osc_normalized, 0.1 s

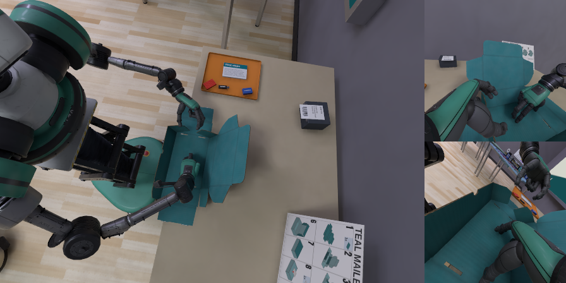R 446 -27 793, 2 5 -100, -8 100 5, 96, tips 15 -17 120, 24 104 125, 6 106 125, -10 40 66, -21 39 60. L 425 140 915, 9 -74 -66, -99 2 -16, 63, tips 15 -8 124, 23 -86 125, 6 -86 126, -10 -40 66, -21 -39 60. Base. Camera 538 -208 1756, -1 33 -94, 98 17 5

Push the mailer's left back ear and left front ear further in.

[0.000, 0.000, 0.000, 0.000, 0.000, 0.000, -1.00, 0.000, 0.000, 0.000, 0.000, 0.000, 0.000, 0.000, 0.000, 0.000, 0.000, 0.000, 0.000, 0.000, 0.000, 0.000, 0.015, -0.005, -0.017, -0.129, 0.006, -0.013, -0.30, 0.000, 0.000, 0.000, 0.000, 0.000, 0.000, 0.000, 0.000, 0.000, 0.000, 0.000, 0.000, 0.000, 0.000, 0.000, 0.000, 0.000, 0.000]
